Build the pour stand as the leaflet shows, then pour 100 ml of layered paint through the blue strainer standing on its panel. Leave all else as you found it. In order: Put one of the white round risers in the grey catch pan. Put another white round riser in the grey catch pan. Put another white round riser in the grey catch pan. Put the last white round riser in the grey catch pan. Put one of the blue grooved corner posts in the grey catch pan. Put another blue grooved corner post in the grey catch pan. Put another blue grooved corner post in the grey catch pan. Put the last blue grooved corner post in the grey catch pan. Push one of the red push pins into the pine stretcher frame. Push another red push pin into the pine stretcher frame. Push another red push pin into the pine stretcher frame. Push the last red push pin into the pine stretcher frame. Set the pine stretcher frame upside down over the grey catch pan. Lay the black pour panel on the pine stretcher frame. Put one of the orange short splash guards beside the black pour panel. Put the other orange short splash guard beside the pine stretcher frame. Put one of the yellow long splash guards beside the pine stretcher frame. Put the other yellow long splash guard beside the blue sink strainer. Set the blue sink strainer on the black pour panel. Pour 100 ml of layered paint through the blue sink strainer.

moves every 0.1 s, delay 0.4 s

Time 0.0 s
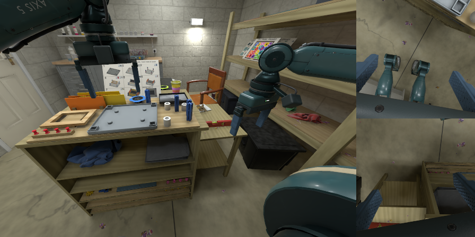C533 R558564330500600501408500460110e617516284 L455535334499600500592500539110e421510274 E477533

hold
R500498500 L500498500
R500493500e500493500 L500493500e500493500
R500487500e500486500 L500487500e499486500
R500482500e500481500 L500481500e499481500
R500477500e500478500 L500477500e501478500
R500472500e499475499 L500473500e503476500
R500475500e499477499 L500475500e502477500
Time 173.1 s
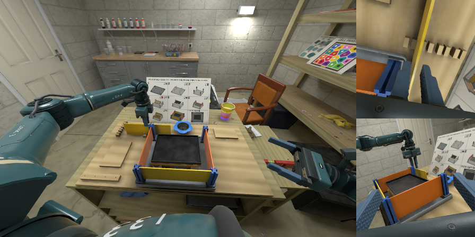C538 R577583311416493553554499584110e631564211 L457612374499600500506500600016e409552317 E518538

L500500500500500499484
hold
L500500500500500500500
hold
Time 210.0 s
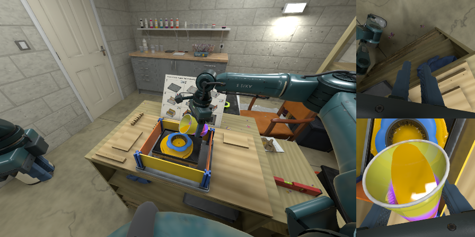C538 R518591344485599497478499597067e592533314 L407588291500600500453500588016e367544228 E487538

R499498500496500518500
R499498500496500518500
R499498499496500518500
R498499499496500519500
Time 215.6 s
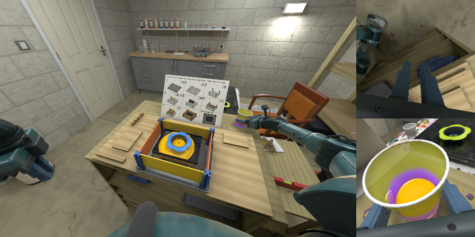C538 R604622406458542580588500547067e608570296 L407588291500600500453500588016e367544229 E487538

hold
hold
hold
hold
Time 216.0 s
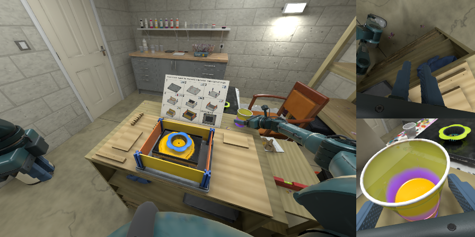C538 R604622406458542580588500547099e608570296 L407588291500600500453500588016e367544229 E487538

hold
hold
hold
R501498498
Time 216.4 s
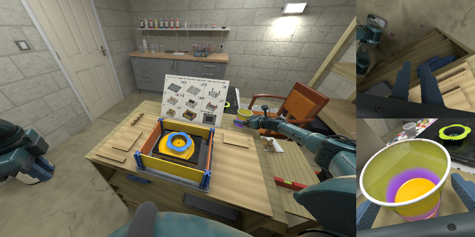C538 R604622406458542580588500547104e608570296 L407588291500600500453500588016e367544229 E487538

R502496495
R506491489
R509484483
R512476478
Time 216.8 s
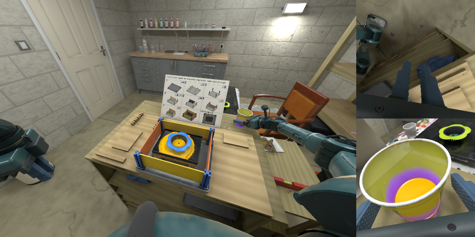C538 R604622406458541580588500547104e608570296 L407588291500600500453500588016e367544229 E487538

R514470474
R515466472
R515464471
R513467475
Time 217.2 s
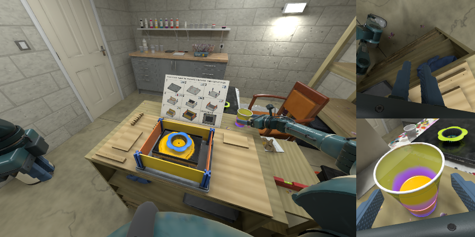C538 R607617400458542581588500547104e615566290 L407588291500600500453500588016e367544228 E487538

R510476481
R505487489
hold
hold
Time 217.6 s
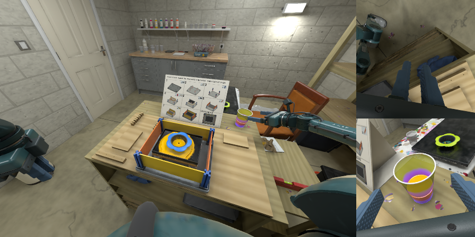C538 R614601388458542581589499546104e626553276 L407588291500600500453500588016e367544229 E487538

hold
hold
hold
R501500500
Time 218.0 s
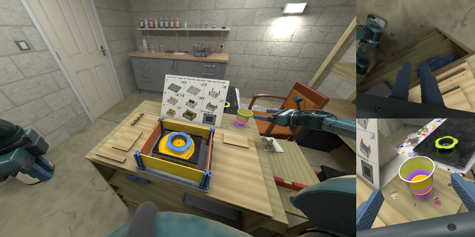C538 R615596384458542580588500547104e629547270 L407588291500600500453500588016e367544229 E487538

hold
R500500500
hold
hold
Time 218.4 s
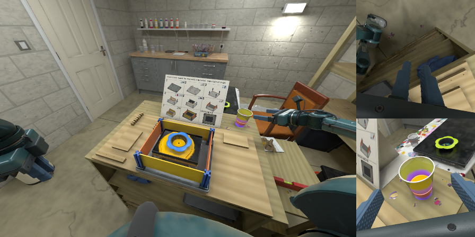C538 R615596384457541580588500547104e629547271 L407588291500600500453500588016e367544229 E487538

hold
hold
hold
hold
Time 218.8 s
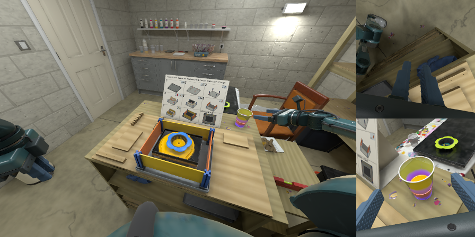C538 R615596384457541580588500547104e629547271 L407588291500600500453500588016e367544229 E487538

hold
hold
hold
hold
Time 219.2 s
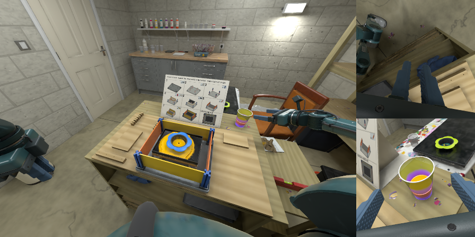C538 R615596384457541580588500547104e629547271 L407588291500600500453500588016e367544229 E487538

done
